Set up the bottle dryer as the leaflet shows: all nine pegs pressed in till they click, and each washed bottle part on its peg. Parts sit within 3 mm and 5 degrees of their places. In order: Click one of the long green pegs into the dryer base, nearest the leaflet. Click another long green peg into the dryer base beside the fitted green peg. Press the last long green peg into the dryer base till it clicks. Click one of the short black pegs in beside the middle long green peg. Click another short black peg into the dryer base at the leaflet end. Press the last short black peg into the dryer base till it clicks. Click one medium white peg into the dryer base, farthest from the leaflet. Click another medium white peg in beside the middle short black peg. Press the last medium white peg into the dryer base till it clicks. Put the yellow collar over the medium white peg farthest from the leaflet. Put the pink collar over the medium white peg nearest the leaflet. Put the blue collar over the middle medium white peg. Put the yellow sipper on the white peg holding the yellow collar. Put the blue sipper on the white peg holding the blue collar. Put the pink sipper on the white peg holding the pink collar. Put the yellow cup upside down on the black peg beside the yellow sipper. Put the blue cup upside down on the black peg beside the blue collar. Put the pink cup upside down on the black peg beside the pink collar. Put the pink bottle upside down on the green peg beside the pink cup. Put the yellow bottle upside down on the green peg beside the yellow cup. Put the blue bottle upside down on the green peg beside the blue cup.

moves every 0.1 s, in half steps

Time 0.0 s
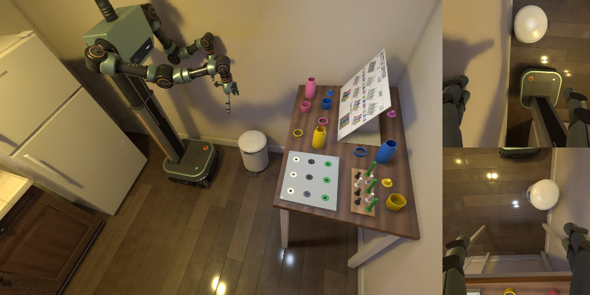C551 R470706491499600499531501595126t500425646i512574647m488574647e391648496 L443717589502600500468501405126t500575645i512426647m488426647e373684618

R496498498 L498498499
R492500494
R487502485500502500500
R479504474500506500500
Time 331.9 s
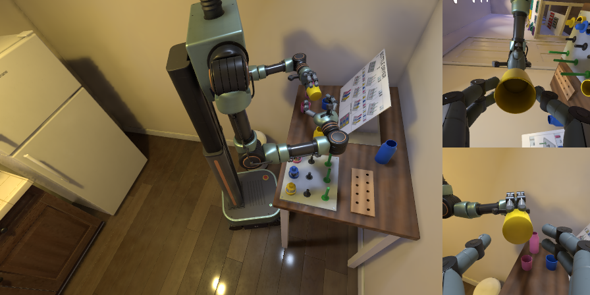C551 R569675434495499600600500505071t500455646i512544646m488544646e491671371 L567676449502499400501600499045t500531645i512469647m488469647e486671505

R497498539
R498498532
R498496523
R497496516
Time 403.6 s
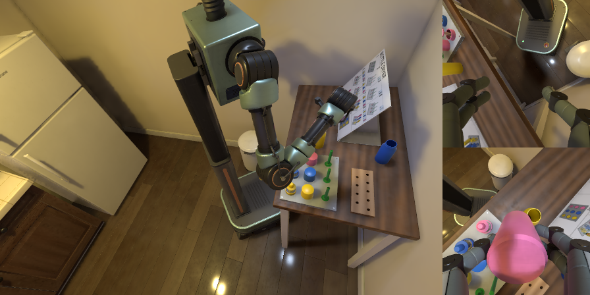C551 R567691410494592538589488545048t500467645i512533647m488532646e510661342 L522710515508588454457545578073t500545646i512455647m488455647e439657531

R511498454476504480500 L471504542527498509500
R513498455476504482500 L470500543527498509500
R513494460476504480500 L471498542528498507500
R511494459477504478500 L473498542528498507500
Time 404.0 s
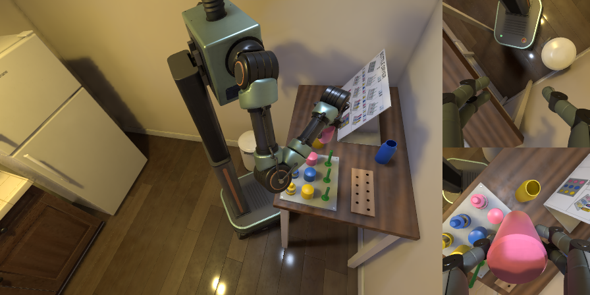C551 R571690400509597521588482544048t500467645i512533647m488532646e507659339 L516711525503596473453525585073t500545646i512455647m488455647e435652536

R511496463479504479500 L475494541526498506500
R511498468480504481500 L477490542527498504500
R510508478483504494500 L480490537525498503500
R512518488488502506500 L483490532521498503500
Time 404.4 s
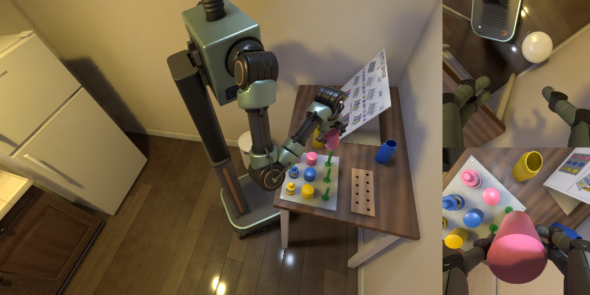C551 R574692394518598507587481544048t500467645i512533647m488532646e503661342 L512709534500600491452508587073t500545646i512455647m488455647e432648539

R513520495493500510500 L489492523514500502500
R509518500495500511500 L492494516511500501500
R504510500 L497496507506500501500
hold
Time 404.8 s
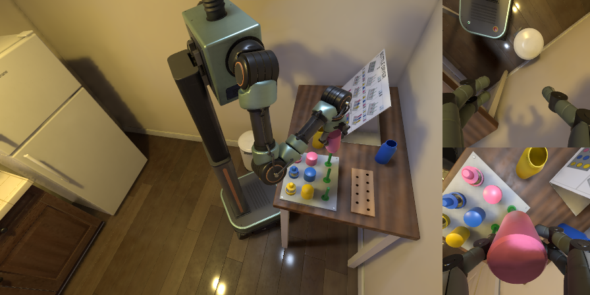C551 R576695394512599504588487545048t500467645i512533647m488532646e505665349 L511708538499600498451501587073t500545646i512455647m488455647e431645541

hold
R496498498
hold
L498498499
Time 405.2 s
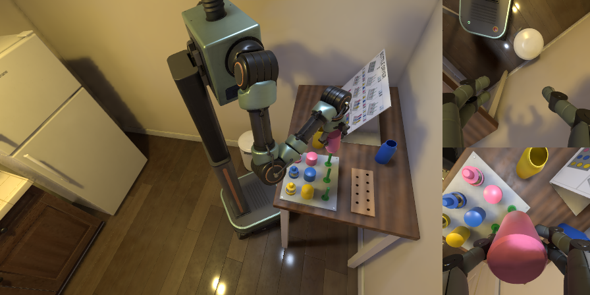C551 R575695394512599504588487545048t500467645i512533647m488532646e505665349 L510708538499600498451501587073t500545646i512455647m488455647e432646541

R498502499
R500504500501500503500
R501508498500500504500
R503514499498500504500
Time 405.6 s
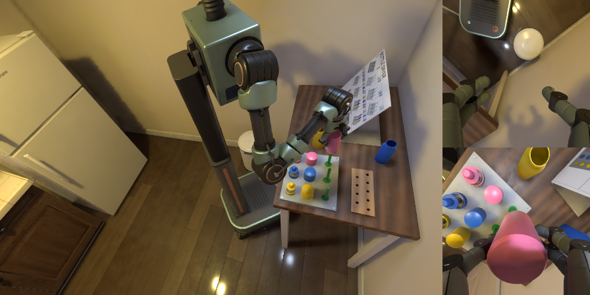C551 R576696394510599504589489545048t500467645i512533647m488532646e506665350 L510708538499600498451501587073t500545646i512455647m488455647e431645541

R504518502498500504500
R504520502497500505500
R505522503497500505500
R506526501497500507500
